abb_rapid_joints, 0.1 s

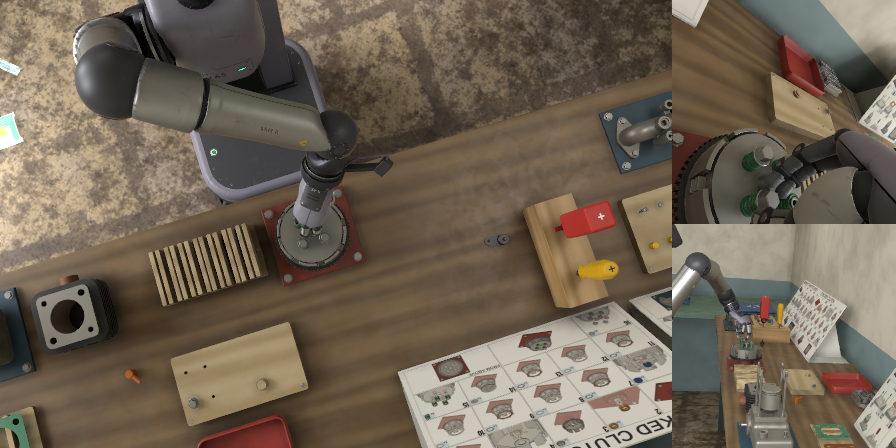R joints 149 -4 57 102 -63 -76 123, 418 73 117, -1 0 -100, 76 -65 -1, 17, tips 12 24 105, 19 52 105, 5 54 106, -9 36 48. Torso joints 621. Base. Camera 548 61 1122, -11 3 -99, 31 95 0
MoveAbsJ [148.7,-4.3,56.6,102.3,-63.3,-75.9,123.0], vmax, fine, tool0;
g_MoveTo 16.8;
Set_thumb [11.8,23.8,105.0];
Set_index [19.4,52.2,105.0];
Set_middle [5.1,54.2,105.5];
Set_ring [-9.0,36.0,47.6];
Set_torso [620.7];
Set_base [0.0,0.0,0.0];

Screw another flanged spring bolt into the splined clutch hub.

MoveAbsJ [148.6,8.9,58.0,115.5,-79.5,-59.1,101.8], vmax, fine, tool0;
g_MoveTo 18.0;
Set_thumb [12.8,23.8,105.0];
Set_index [19.3,52.9,105.0];
Set_middle [5.1,55.3,105.7];
Set_ring [-9.0,35.0,51.6];
Set_base [0.0,0.2,0.0];
